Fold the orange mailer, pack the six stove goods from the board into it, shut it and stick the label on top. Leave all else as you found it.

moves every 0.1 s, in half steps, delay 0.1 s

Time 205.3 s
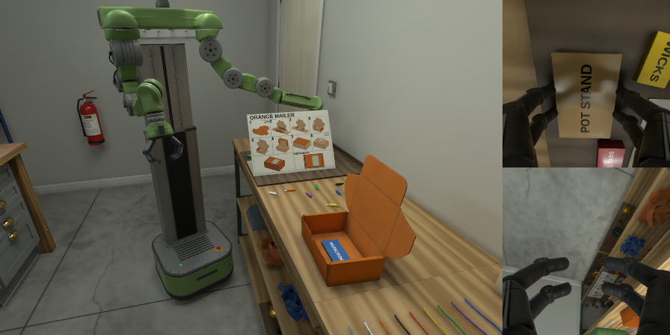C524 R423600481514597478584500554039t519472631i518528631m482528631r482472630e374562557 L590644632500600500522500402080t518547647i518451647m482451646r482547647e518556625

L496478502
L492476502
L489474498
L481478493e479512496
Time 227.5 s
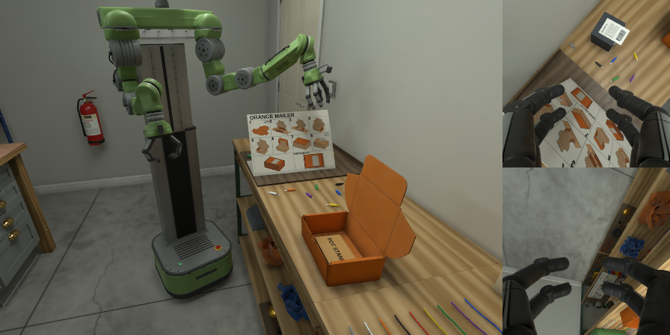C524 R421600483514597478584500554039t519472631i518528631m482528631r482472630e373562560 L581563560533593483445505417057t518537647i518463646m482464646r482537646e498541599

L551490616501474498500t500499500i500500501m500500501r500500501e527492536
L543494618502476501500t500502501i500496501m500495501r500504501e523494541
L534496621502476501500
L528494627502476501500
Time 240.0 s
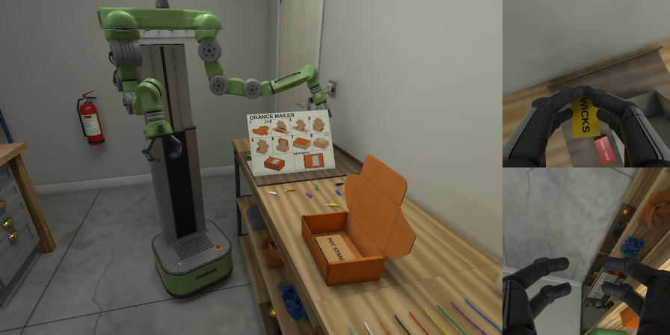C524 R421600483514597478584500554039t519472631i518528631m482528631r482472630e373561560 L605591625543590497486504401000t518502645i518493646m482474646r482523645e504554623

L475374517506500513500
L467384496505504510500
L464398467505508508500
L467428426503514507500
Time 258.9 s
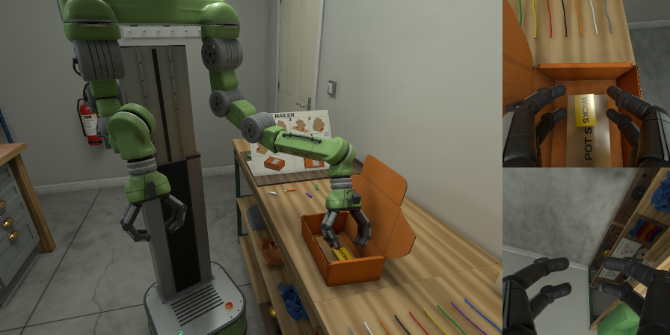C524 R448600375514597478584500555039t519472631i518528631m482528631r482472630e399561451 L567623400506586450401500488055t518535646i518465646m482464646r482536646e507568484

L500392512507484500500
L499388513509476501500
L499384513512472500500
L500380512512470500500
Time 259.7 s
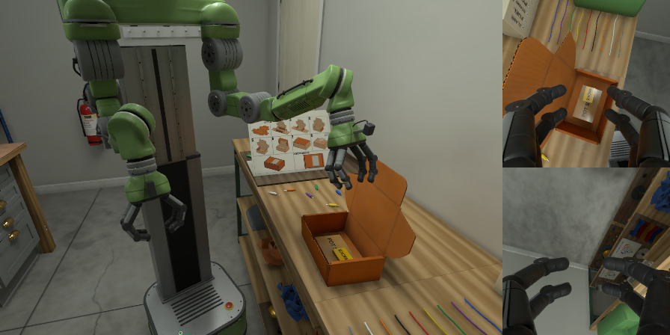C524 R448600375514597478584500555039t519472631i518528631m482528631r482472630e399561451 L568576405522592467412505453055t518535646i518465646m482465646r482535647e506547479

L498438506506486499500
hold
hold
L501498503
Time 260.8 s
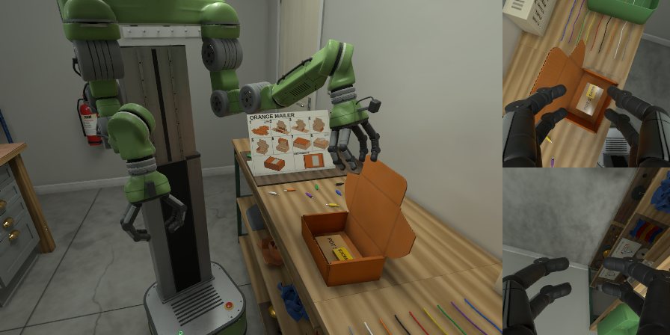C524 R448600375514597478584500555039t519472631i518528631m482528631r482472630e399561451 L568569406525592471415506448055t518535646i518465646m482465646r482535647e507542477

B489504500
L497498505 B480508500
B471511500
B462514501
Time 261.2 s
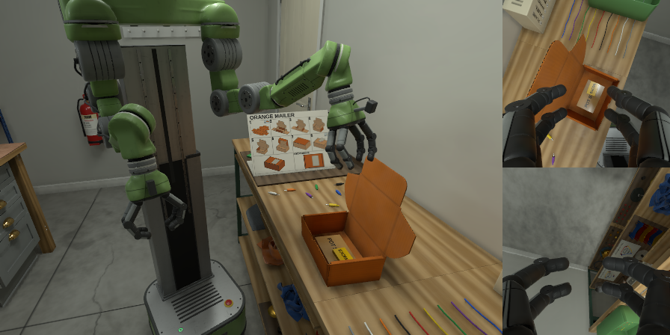C524 R446601382514597479584500555039t519472631i518528631m482528631r482472630e397561459 L566569412525593471415507448055t518535646i518465646m482465646r482535647e505542485

B454517501
B448520501
B443522500
B438523501
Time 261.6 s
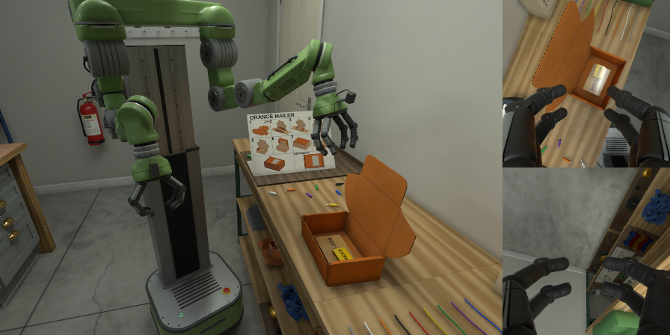C524 R441600405514597478583500555039t519472631i518528631m482528631r482472630e392561481 L561569436525592471415506448055t518535646i518465646m482465646r482535647e500542507

B435524501
B433525501
B433525500
B433525501
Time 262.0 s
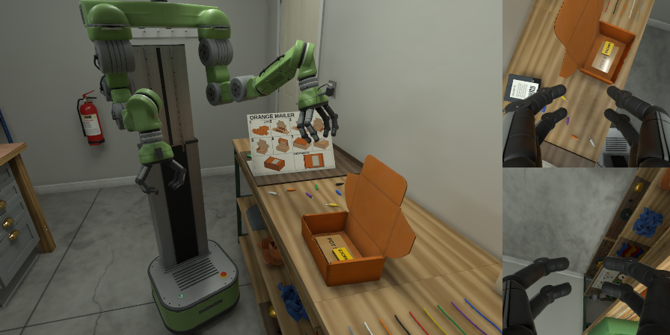C524 R435600433514597478583500555039t519472631i518528631m482528631r482472630e385561510 L555569465525592471415506448055t518535646i518465646m482465646r482535647e494542536

B435524501
B438523501
B443522500
B449520501
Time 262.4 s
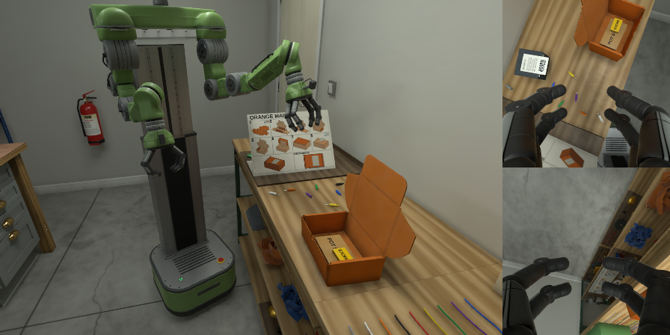C524 R429600461514596478583500556039t519472631i518528631m482528631r482472630e379561536 L549569493525592471415506448055t518535646i518465646m482465646r482535647e488542563

B456517501
B464513501
B472510500
B480507500
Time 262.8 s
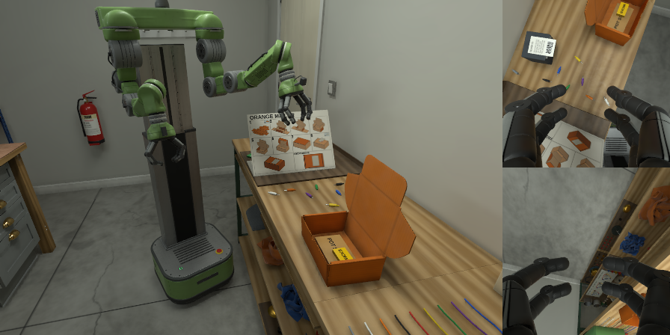C524 R426600478514596478583500556039t519472631i518528631m482528631r482472630e376561553 L545569510525592471415506447055t518535646i518465646m482465646r482535647e484542579

B490504500
hold
hold
hold
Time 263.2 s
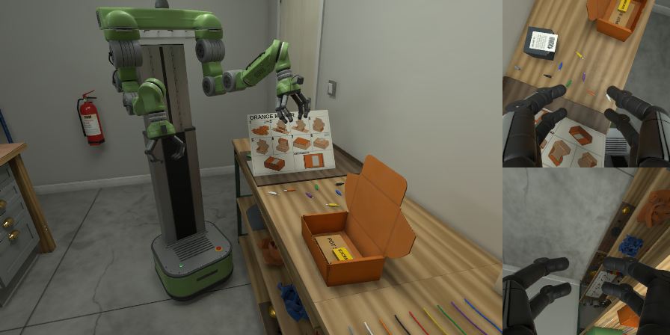C524 R425600480514597478583500556039t519472631i518528631m482528631r482472630e375561555 L545569512525592471415506447055t518535646i518465646m482465646r482535647e483542582

hold
hold
hold
hold
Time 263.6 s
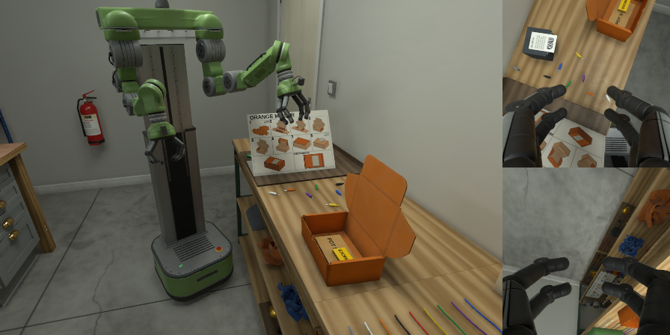C524 R425600480514597478583500556039t519472631i518528631m482528631r482472630e375561556 L545569512525592471415506447055t518535646i518465646m482465646r482535647e483542582

hold
hold
hold
L536494537499484502500t500502500i500498500m500499500r500502500
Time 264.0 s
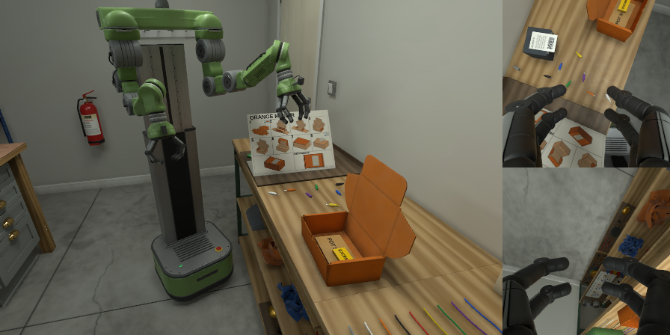C524 R425600479514597478583500556039t519472631i518528631m482528631r482472630e375561555 L545569511525593471415506447055t518535646i518465646m482465646r482535647e483542582

L573486575496468502500
L589482598495462504500
L586484603498462503500m500499500
L582486605498460503500
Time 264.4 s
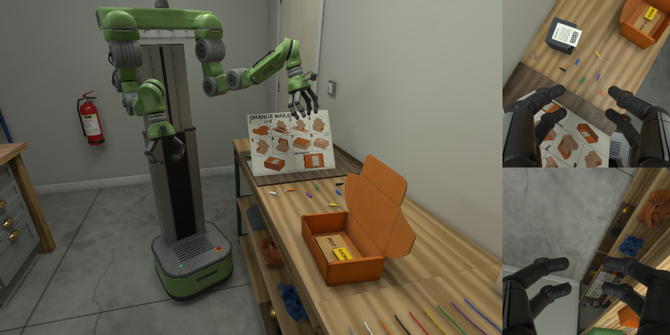C524 R425600480514597478583500556039t519472631i518528631m482528631r482472630e375561555 L562566529529593476430503428058t518537646i518463646m482464646r482537647e489540588

L575486605496460502500
L567486610496460502500e527494536
L562484614497462501500e527496536
L557484615497462501500e525494535
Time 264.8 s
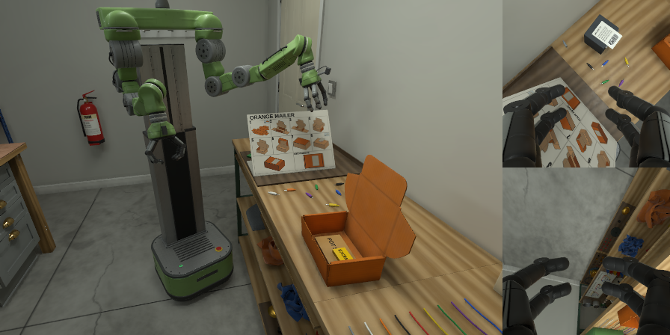C524 R425600480514597478583500556039t519472631i518528631m482528631r482472630e375561555 L577564551533593482453499412058t518537646i518463646m482464646r482537647e495538595

L551482616497462501500e523492534
L544486621497462501500
L534490624499464502500
Re501498498 L519498626499466502500e509510541
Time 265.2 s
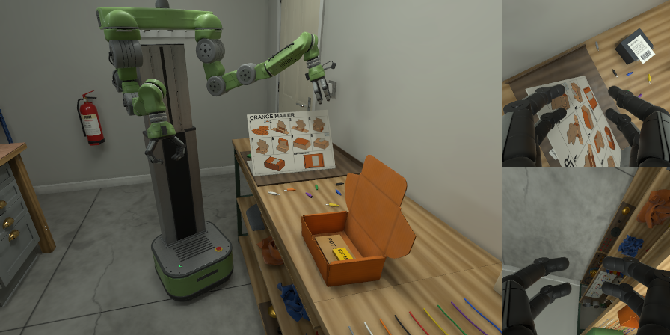C524 R425600480514597478583500556039t519472631i518528631m482528631r482472630e375561555 L588561576535593488479496402058t518537646i518463646m482464646r482537647e499536604

L506502625499468502500e500516540
L496502628499468502500
L490496631501468503500
L482502631502470504500
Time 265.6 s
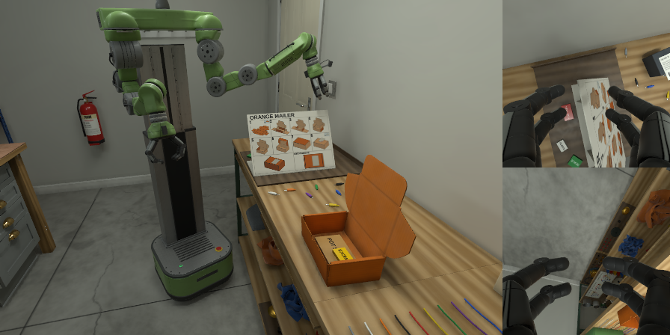C524 R425600480514597478583500556039t519472631i518528631m482528631r482472630e375561555 L588562603536593495502495400058t518537646i518463646m482463646r482537647e498538613

L478514624501472506500
L468546601501474510500
L459580571500478514500
L453606529500488519500
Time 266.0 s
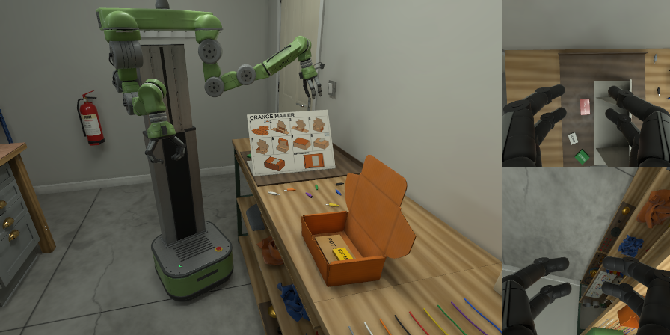C524 R425600480514597478583500556039t519472631i518528631m482528631r482472630e375561555 L583571625529596501520495402058t518537646i518463646m482463646r482537647e494541620

L452618498500494519500
L452620479500498519500
L451616473497500519500
L450616475497500519500
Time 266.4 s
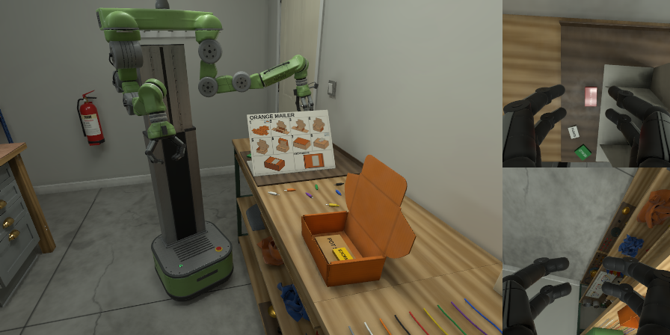C524 R425600480514597478583500556039t519472631i518528631m482528631r482472630e375561555 L573596622516599501523497403058t518537646i518463646m482463646r482537647e488550619

L450618478497500519500
L457618477500500519500
L465608477498500518500
L476568485
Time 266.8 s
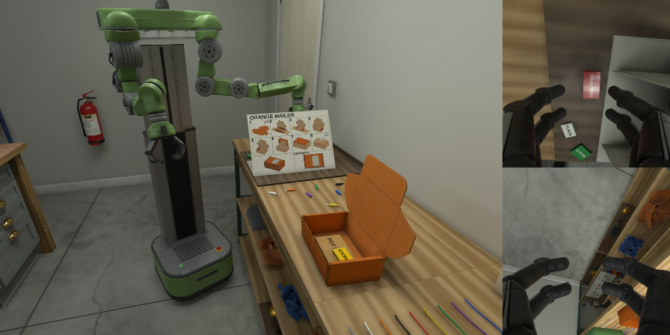C524 R425600480514597478583500556039t519472631i518528631m482528631r482472630e375561555 L564621617502600500524500403058t518537646i518463646m482463646r482537647e486557618

Le499536497
L497498501500500500500
hold
hold
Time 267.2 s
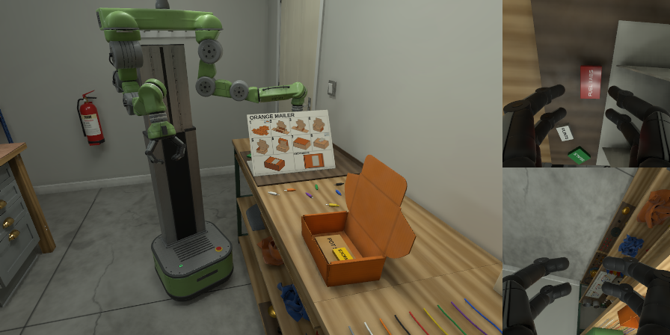C524 R425600480514597478583500556039t519472631i518528631m482528631r482472630e375561555 L563624617500600500524500403058t518537646i518463646m482463646r482537647e486559617

L497498501
hold
L498520496
L497558486
L497582486501502498500
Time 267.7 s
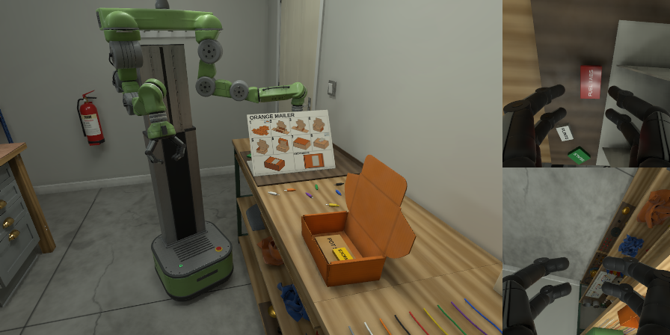C524 R425600480514597478583500556039t519472631i518528631m482528631r482472630e375561555 L563627616500600500524500403058t518537646i518463646m482463646r482537647e487561617

L500582493
L501566498
L497544501
L496520502
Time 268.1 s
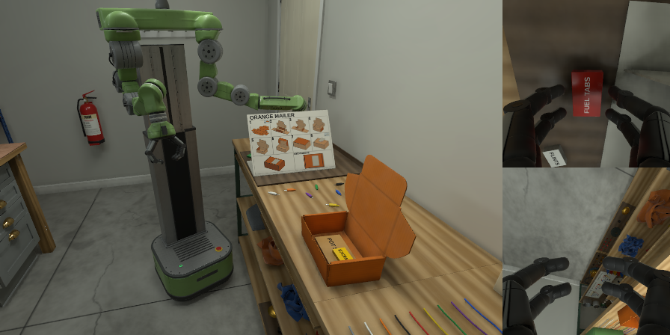C524 R425600480514597478583500556039t519472631i518528631m482528631r482472630e375561555 L563642614500600500523500403058t518537646i518463646m482463646r482537647e488565617

L494506501
hold
hold
hold
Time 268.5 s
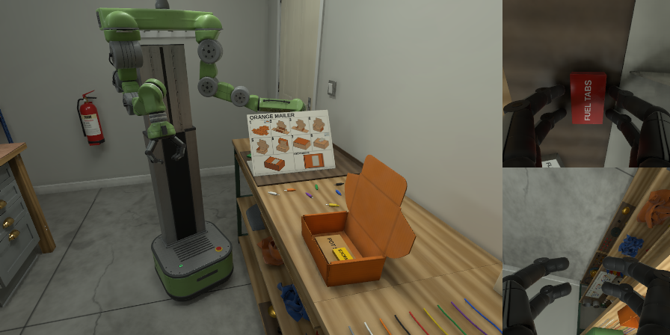C524 R425600480514597478583500556039t519472631i518528631m482528631r482472630e375561555 L563644614501600500523500403058t518537646i518463646m482463646r482537647e487566617

hold
Lt500498500i500503500m500503500r500497500
Lt500495500i500505500m500505500r500495500
hold
Lt500495500i500505500m500505500r500495500
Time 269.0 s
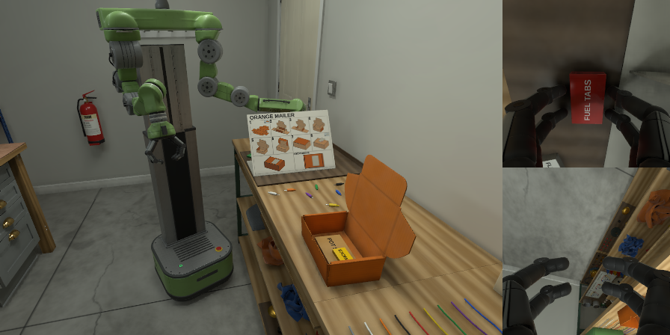C524 R425600480514597478583500556039t519472631i518528631m482528631r482472630e375561555 L563644614501600500523500403051t518533646i518467646m482467646r482534647e487566617

Lt500496500i500505500m500505500r500495500
Lt500495500i500505500m500505500r500495500
Lt500496500i500505500m500505500r500495500
Lt500501500i500501500m500505500r500495500
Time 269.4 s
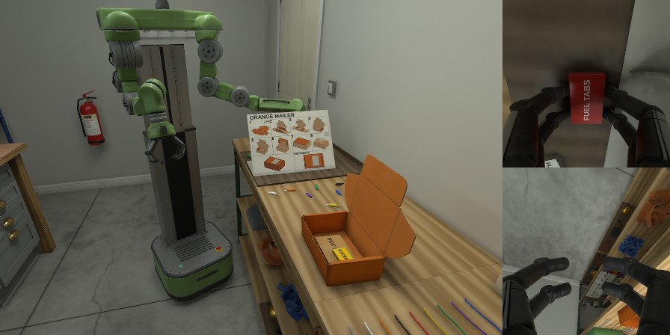C524 R425600480514597478583500556039t519472631i518528631m482528631r482472630e375561555 L563644614501600500523500403043t518530647i518471647m482472647r482530647e487566617

Lt500494499i500509498m500509498r500491498
Lt500479494i500529490m500528490r500471490
Lt500466485i500545477m500544477r500454477
Lt500463482i500549472m500548471r500450472
Lm500548472
Lt500465483r500452474
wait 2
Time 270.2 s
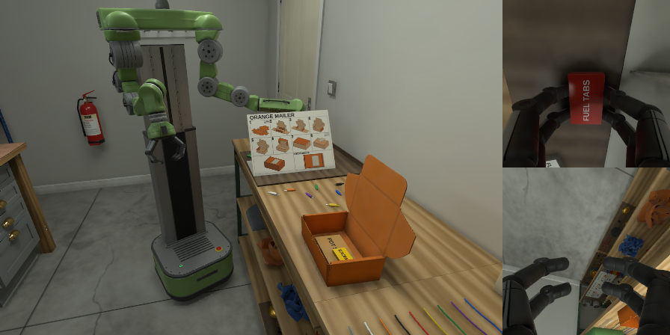C524 R425600480514597478583500556039t519472631i518528631m482528631r482472630e375561555 L563644614501600500523500403038t518527646i518473646m482473646r482527646e487566617

L498498499
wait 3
L496490500
L494480501
L496466502
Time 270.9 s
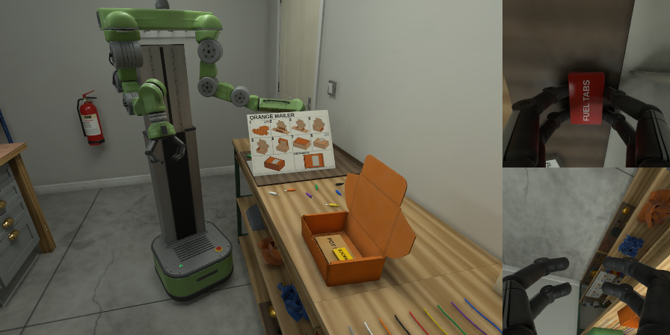C524 R425600480514597478583500556039t519472631i518528631m482528631r482472630e375561555 L563643614501600500523500403038t518527646i518473646m482473646r482527646e487566617

L494454506
L497430512
L500408519499498497500
L509392523500500493500
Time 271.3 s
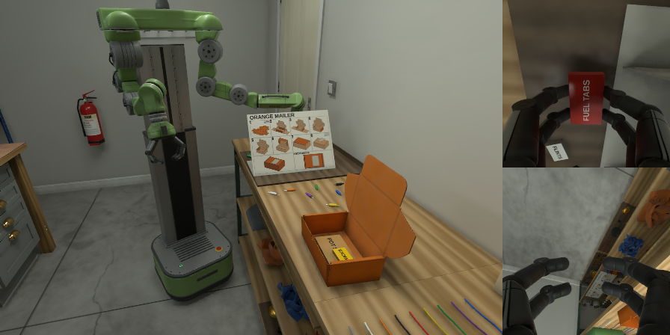C524 R425600480514597478583500556039t519472631i518528631m482528631r482472630e375561555 L562632616501600500523500403038t518527646i518473646m482473646r482527646e485561617

L518386524501500491500
Re500498500 L527380524501500487500e510476506
Re500496500 L533378526503500485500e516486508
L537380528502500482500e523482508
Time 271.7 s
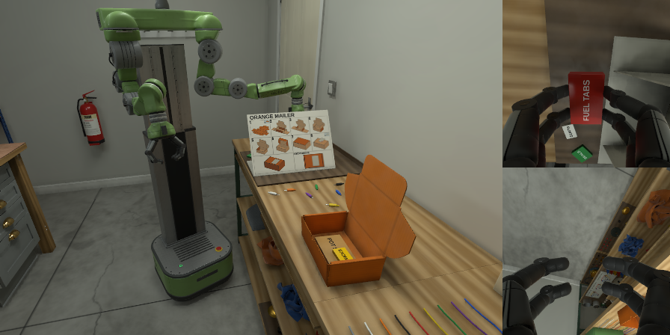C524 R425600480514597478583500556039t519472631i518528631m482528631r482472630e375561555 L567608621510599501523498403038t518527646i518473646m482473646r482527646e485556619

Re500498500 L540380526502500482500e528476508
L536384521502500482500e529470507
L535380515502500482500e532464506
L534380503502504482500e534460503
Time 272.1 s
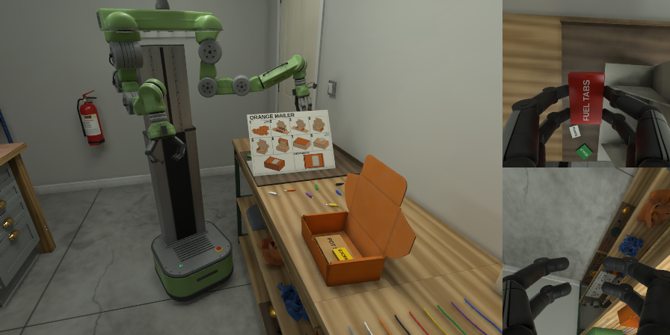C524 R425600480514597478583500556039t519472631i518528631m482528631r482472630e375560555 L576584625523597502523496403038t518527646i518473646m482473646r482527646e491549620

L537388483502508482500e537464495
L534412443501516484500e531472482
L528442409500522488500e525480468
L520470387500528493500e518486461
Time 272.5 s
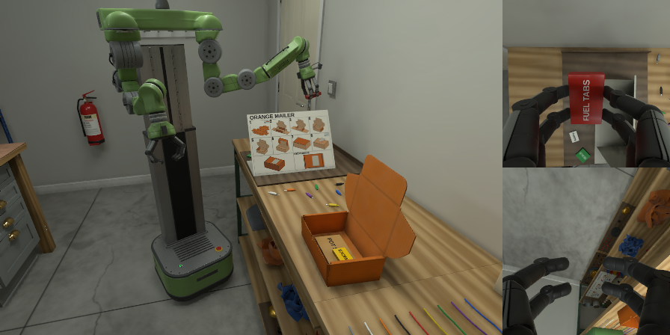C524 R425600480514597478583500556039t519472631i518528631m482528631r482472630e375560555 L584564618534594500514495401038t518527646i518473646m482473646r482527646e498543617

L515486381500528496500
L510494381500528496500
L506498380500530496500
L497498382500532496500
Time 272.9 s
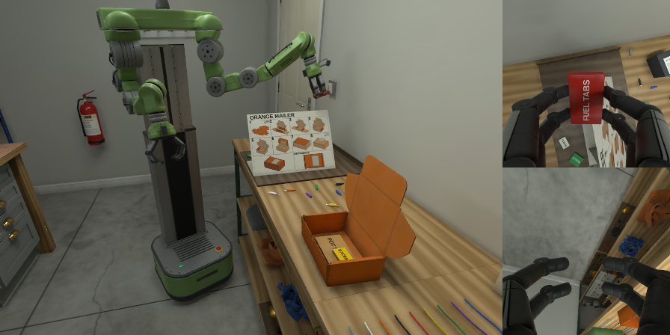C524 R425600480514597478583500556039t519472631i518528631m482528631r482472630e375560556 L588561593536593494494496400038t518527646i518473646m482473646r482527646e500541608

L486500384499532497500
L471502386501534498500
L459504386502536497500
L449504387502536497500e483512460
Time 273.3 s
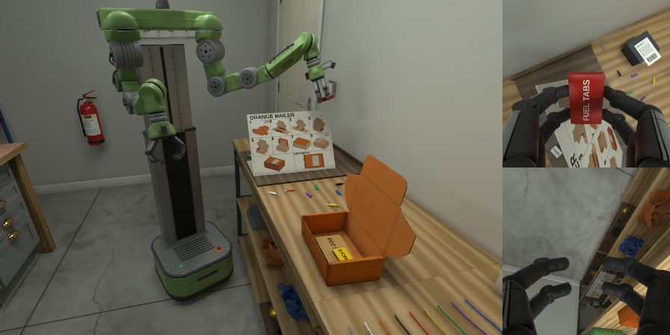C524 R425600480514597478583500556039t519472631i518528631m482528631r482472630e375560556 L584562568535593487470498405038t518527646i518473646m482473646r482527646e499542599

Re501502498 L444504388502536497500e484514459
L440506390504536498500e483510460
L438508393503536499500e480506461
Re501500498 L432508399503536499500e479508463
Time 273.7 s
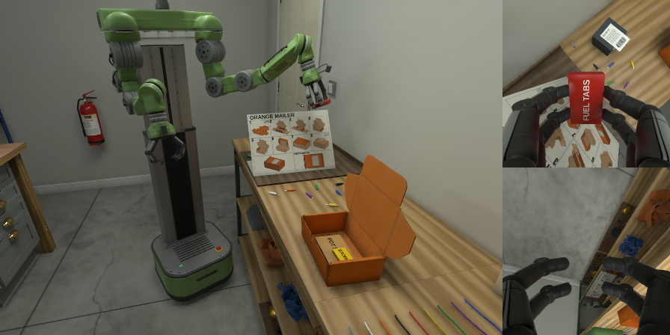C524 R425600480514597478583500556039t519472631i518528631m482528631r482472630e375560556 L573563545533592481447501415038t518527646i518473646m482473646r482527646e495544591

L427508403501536498500
L420508406502536497500
L414508409502536497500
L411506409504538498500
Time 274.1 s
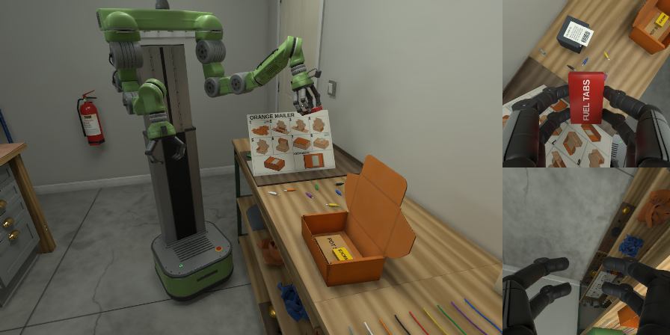C524 R425600480514597478583500556039t519472631i518528631m482528631r482472630e375560556 L557566524529592475427504432038t518527646i518473646m482473646r482527646e488546584

L416506415503534499500
L446504447500522500500
hold
L498498503
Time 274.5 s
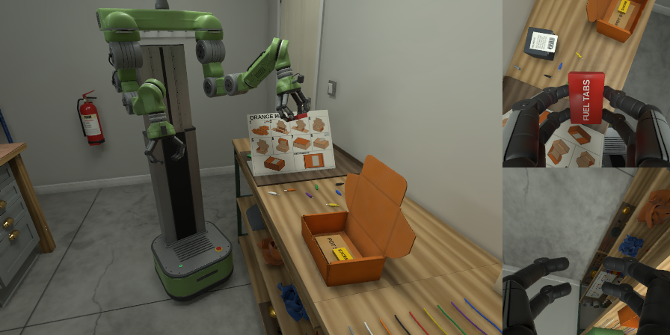C524 R425600479514597478583500556039t519472631i518528631m482528631r482472630e375560556 L543567510525593471415506448038t518527646i518473646m482473646r482527646e484546580

hold
L500498504
B503499500
B509497500
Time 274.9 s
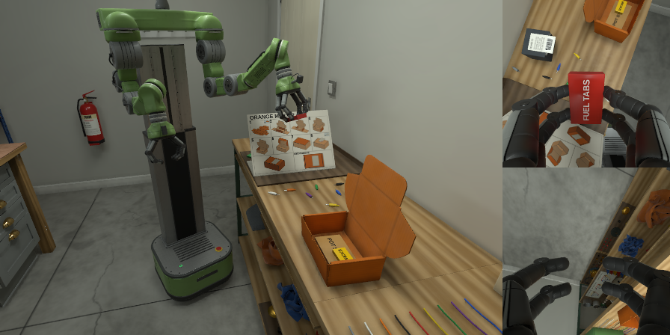C524 R425600480514597478583500556039t519472631i518528631m482528631r482472630e375560555 L543567510524593471415506448038t518527646i518473646m482473646r482527646e485546579

B516494500
B523491499
B529489499
B535487499
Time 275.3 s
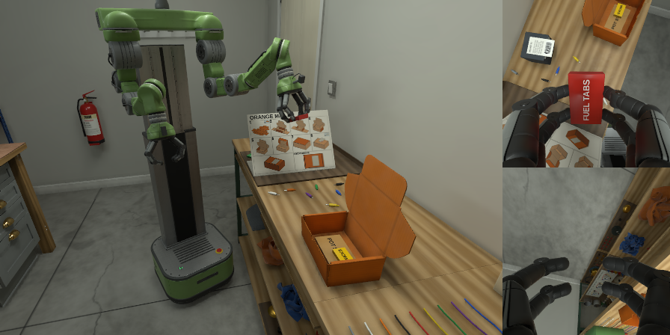C524 R427600473514596478583500556039t519472631i518528631m482528631r482472630e377560546 L545567503524592470415506448038t518527646i518473646m482473646r482527646e487546570

B540485500
B545483499
B549482499
B552481499
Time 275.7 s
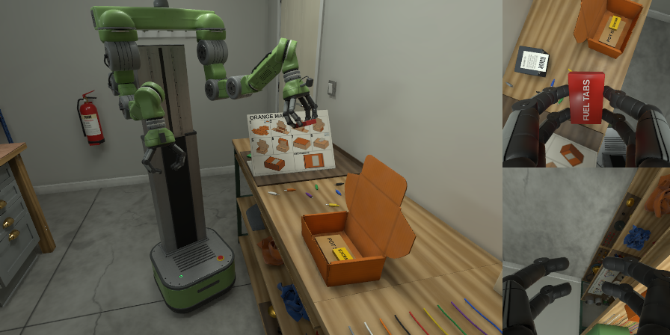C524 R431600454514597478583500555039t519472631i518528631m482528631r482472630e381560527 L549567484524593471415506448038t518527646i518473646m482473646r482527646e491546551

B555480499
B557479499
B558478499
B558478499
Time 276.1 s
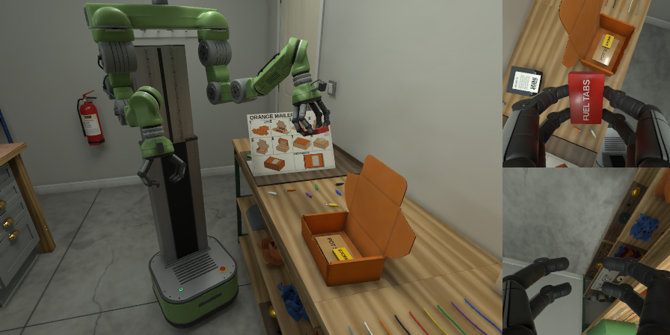C524 R436600430514597478583500555039t519472631i518528631m482528631r482472630e387560503 L555567460524593471414506448038t518527646i518473646m482473646r482527646e497546526

B558478499
B557479499
B554480499
B551481499
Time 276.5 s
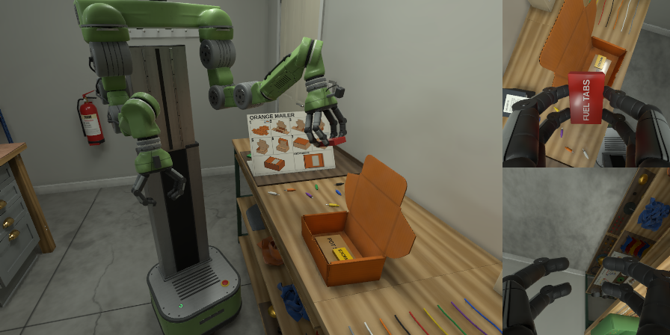C524 R441600405514597478584500555039t519472631i518528631m482528631r482472630e392560479 L560567434524593471414506449038t518527646i518473646m482473646r482527646e502546502

B548482499
B544484499
B538486499
B533488499
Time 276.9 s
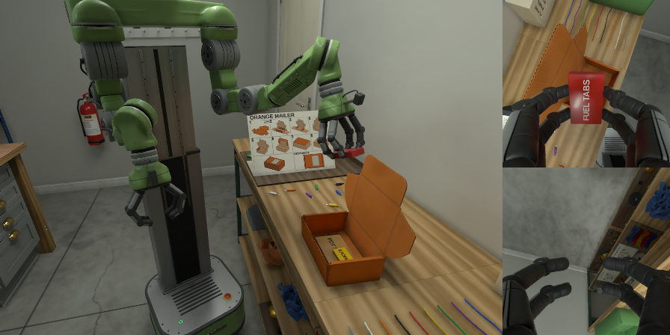C524 R446601384514597478584500555039t519472631i518528631m482528631r482472630e397560460 L564567413524593471414506449038t518527646i518473646m482473646r482527646e507546482

B527490500
B521492500
B514494500
B507497500
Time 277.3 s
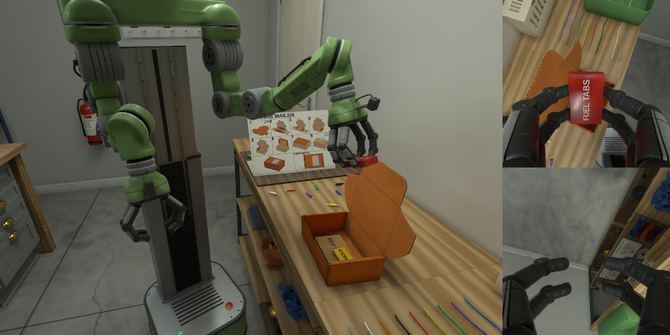C524 R448600373514597478584500555039t519472631i518528631m482528631r482472630e399560450 L567567402524593471414506449038t518527646i518473646m482473646r482527646e509546473

hold
hold
hold
hold
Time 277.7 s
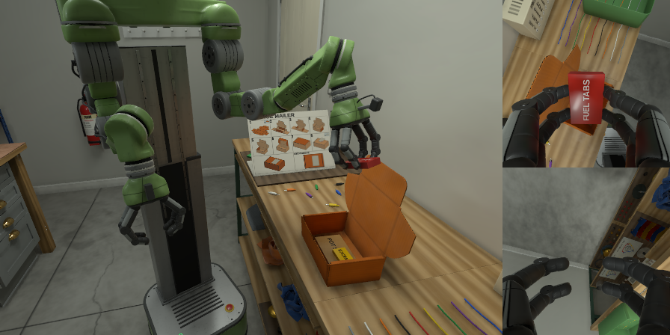C524 R448600373514597478584500555039t519472631i518528631m482528631r482472630e399560450 L567567402524592470414506449038t518527646i518473646m482473646r482527646e509546472

hold
hold
hold
hold
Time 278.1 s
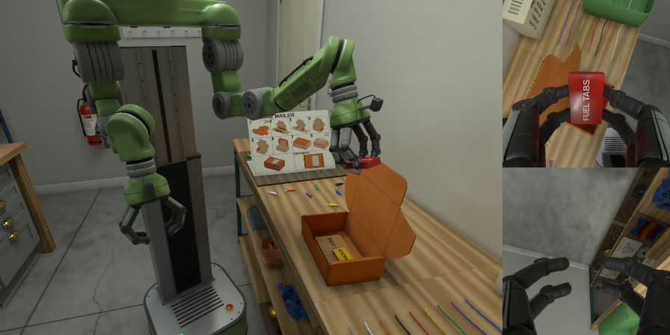C524 R448600372514597478584500555039t519472631i518528631m482528631r482472630e399560449 L567567401524593471414506449038t518527646i518473646m482473646r482527646e509546472

hold
hold
L496540517507508504500i500549471m500549471
L496584528516518508500
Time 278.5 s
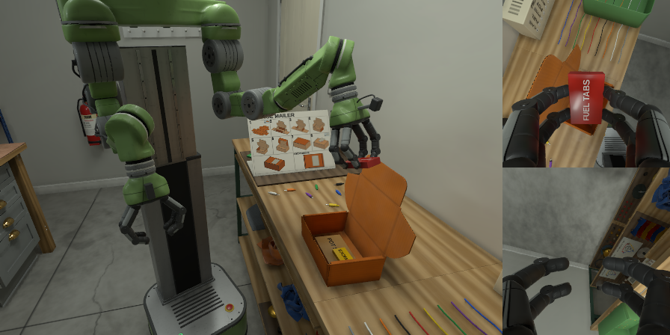C524 R448600373514597478584500555039t519472631i518528631m482528631r482472630e399560449 L567567402524593470414506449038t518527646i518473646m482473646r482527646e509547473

L492604538521522511500
L490600541519522512500
L486600544519522512500
L484600544520520510500
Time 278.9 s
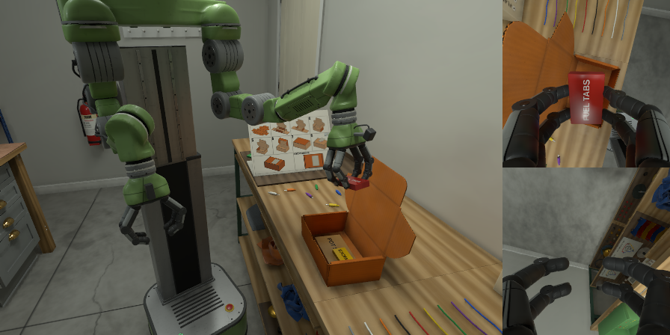C524 R448600372514597478584500555039t519472631i518528631m482528631r482472630e399560449 L565589410512597481407505464038t518527646i518473646m482474646r482527646e508554476

Re503500499 L487594542520520510500e502536504
L495592537520520510500
L502588534518520509500
L504580531515516507500
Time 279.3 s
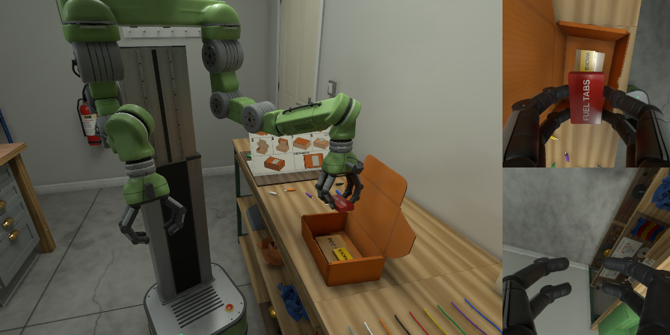C524 R448600373514597478584500555039t519472631i518528631m482528631r482472630e399560449 L564609418503600494402502479038t518527646i518473646m482474646r482527646e510560477

L501550520508510505500
L499516509
hold
hold
